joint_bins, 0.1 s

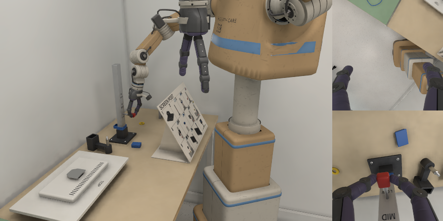R joints 60 49 -100 77 -45 -22 67, 402 -424 912, 20 -11 -97, 69 73 6, 20, tips 0 -27 145, 0 10 147. L joints -26 146 27 114 -55 38 -117, 351 348 1290, 0 0 -100, 0 -100 0, 126, tips 0 75 146, 0 -74 147. Torso joints 727. Base. Camera 558 925 1447, -23 -91 -36, -97 25 -3

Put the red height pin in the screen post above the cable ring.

128 127 128 124 128 130 126 9 128 128 128 128 128 128 128 128 128 128 128 128 128 255 128 128 128 128 128 128 128 128 128 128
